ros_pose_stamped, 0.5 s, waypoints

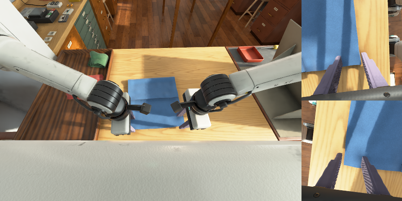R 312 -133 29, 7 9 -99, 99 8 8, 45. L 297 82 30, 9 -8 -99, -99 -7 -8, 45. Base. Head 0 60. Camera 137 0 508, 50 0 -87, 0 -100 0
right_pose: {position: {x: 0.3122, y: -0.1329, z: 0.0290}, orientation: {x: -0.675, y: -0.736, z: -0.057, w: 0.004}}
right_gripper: {position: 0.0449}
left_pose: {position: {x: 0.2969, y: 0.0816, z: 0.0301}, orientation: {x: -0.730, y: 0.681, z: -0.060, w: 0.002}}
left_gripper: {position: 0.0450}
base: {forward: 0.0000, left: 0.0000, turn_left: 0.000}
head: {pan: 0.002, tilt: 1.046}

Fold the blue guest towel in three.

right_pose: {position: {x: 0.3121, y: -0.1318, z: 0.0144}, orientation: {x: -0.675, y: -0.736, z: -0.051, w: 0.011}}
left_pose: {position: {x: 0.2974, y: 0.0819, z: 0.0152}, orientation: {x: -0.731, y: 0.681, z: -0.052, w: -0.009}}
base: {forward: 0.0000, left: 0.0000, turn_left: -0.001}
head: {pan: 0.001, tilt: 1.045}
